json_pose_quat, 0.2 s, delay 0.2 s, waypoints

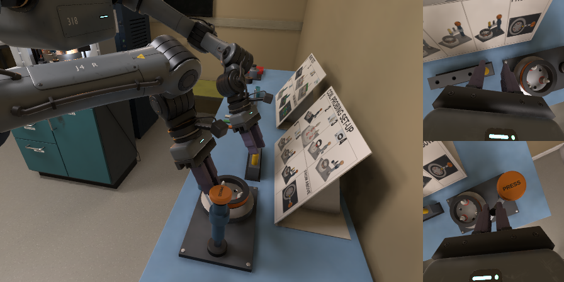R 493 -257 166, 43 -10 -90, -22 -97 0, 16. L 584 -12 126, 47 -20 -86, -39 -92 0, 36. Base. Camera 569 -659 532, -16 84 -52, 98 21 3
{"right": {"position": [0.493, -0.257, 0.166], "rotation": [0.026, 0.968, -0.110, 0.223], "gripper": 0.016}, "left": {"position": [0.584, -0.012, 0.126], "rotation": [0.054, 0.945, -0.189, 0.260], "gripper": 0.036}, "base": [0.000, 0.000, 0.000]}

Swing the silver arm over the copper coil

{"right": {"position": [0.523, -0.247, 0.166], "rotation": [0.044, 0.956, -0.186, 0.221], "gripper": 0.014}, "left": {"position": [0.591, 0.006, 0.116], "rotation": [0.053, 0.946, -0.186, 0.261]}}
